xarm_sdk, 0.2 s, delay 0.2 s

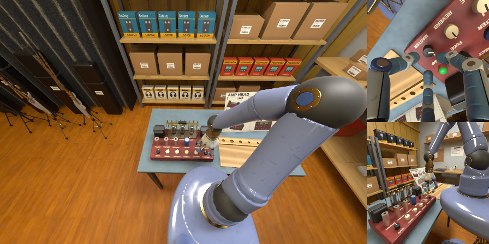R 333 10 124, 0 0 -100, 97 25 0, 32, tips 0 -24 146, 21 12 146, -20 12 146. Base. Head 0 52. Camera 15 151 794, 61 0 -79, 0 -100 0
arm.set_servo_cartesian([333.1, 10.4, 123.8, -179.7, 0.0, 104.4])
arm.set_gripper_position(188)
arm.move_thumb(0.0, -24.0, 146.4)
arm.move_index(20.5, 12.0, 146.1)
arm.move_middle(-20.1, 12.1, 146.3)
base.move(0.0, 0.0, 0.0)
head.move(0.1, 52.1)

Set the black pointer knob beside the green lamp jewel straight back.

arm.set_servo_cartesian([334.0, 10.5, 133.8, -179.9, 0.1, 85.7])
arm.move_thumb(0.0, -23.5, 146.4)
arm.move_index(20.4, 12.1, 146.1)
arm.move_middle(-20.4, 12.4, 146.4)
